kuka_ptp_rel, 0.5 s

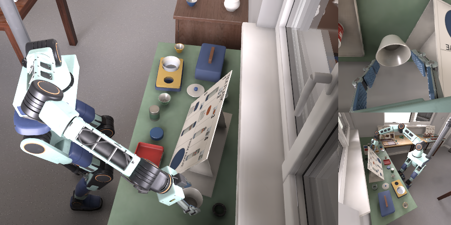R joints 82 68 52 64 -24 50 -56, 514 -512 128, 50 9 -86, -17 99 1, 84. Torso joints 308. Base. Camera 400 -955 1152, 6 62 -78, 99 -10 0

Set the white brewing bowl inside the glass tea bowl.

PTP_REL {A1 -0.44, A2 -7.61, A3 4.28, A4 -6.51, A5 1.77, A6 12.56, A7 2.46}
GRIP(74.5)
SET_torso({t1 -1.1})
